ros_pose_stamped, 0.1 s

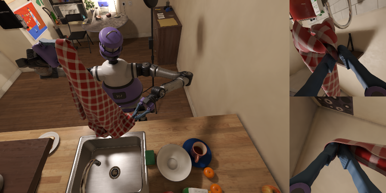R 541 1 805, 38 83 40, 15 37 -92, 1. L 543 171 360, 71 -70 -12, 70 71 1, 2. Camera 925 241 1004, -63 -1 -78, 6 100 -6
right_pose: {position: {x: 0.5414, y: 0.0012, z: 0.8049}, orientation: {x: -0.535, y: 0.122, z: -0.170, w: 0.818}}
right_gripper: {position: 0.0014}
left_pose: {position: {x: 0.5427, y: 0.1708, z: 0.3602}, orientation: {x: 0.287, y: 0.693, z: -0.249, w: 0.613}}
left_gripper: {position: 0.0021}

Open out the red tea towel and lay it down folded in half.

right_pose: {position: {x: 0.5414, y: 0.0024, z: 0.8130}, orientation: {x: -0.531, y: 0.120, z: -0.180, w: 0.820}}
right_gripper: {position: 0.0000}
left_pose: {position: {x: 0.5392, y: 0.1612, z: 0.3079}, orientation: {x: 0.312, y: 0.696, z: -0.260, w: 0.592}}
left_gripper: {position: 0.0000}
